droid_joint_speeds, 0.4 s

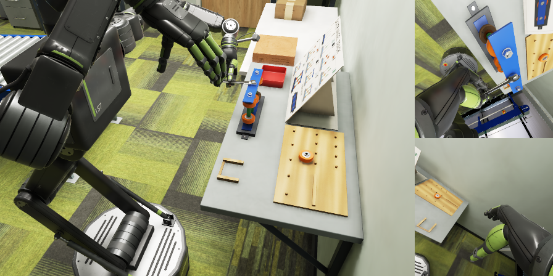R joints 125 37 -68 102 -87 110 -115, 404 -134 1282, 0 0 -100, 100 0 0, 96, tips 15 -12 123, 21 106 124, 4 106 125, -13 107 122, -28 104 102. L joints 97 91 -113 93 141 -71 83, 379 368 948, 14 -99 -7, 0 -7 100, 0, tips 14 -40 123, 22 -53 125, 6 -54 124, -11 -43 56, -22 -42 51. Torso joints 400. Base. Camera 590 -653 1599, -22 71 -67, 96 26 -3

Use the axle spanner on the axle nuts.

[0.00, -0.01, 0.00, -0.01, 0.00, 0.00, 0.00, 0.00, 0.000, 0.000, 0.000, 0.000, 0.000, 0.000, 0.000, 0.000, 0.000, 0.000, 0.000, 0.000, 0.000, 0.000, 0.000, -0.08, 0.32, 0.08, 0.64, -0.29, 0.75, 0.77, 1.00, 0.000, 0.000, 0.000, 0.001, -0.004, 0.001, 0.000, 0.000, 0.000, 0.000, 0.000, 0.000, 0.000, 0.000, 0.000, 0.000, 0.000, 0.000, 0.000]
